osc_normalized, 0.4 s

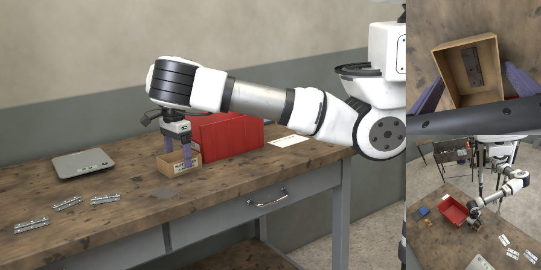R 727 -261 35, 0 0 -100, 76 -65 0, 98. Camera 342 683 413, 29 -91 -29, -96 -28 -9

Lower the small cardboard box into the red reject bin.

[0.000, 0.000, 0.000, 0.000, 0.000, 0.000, -0.66]
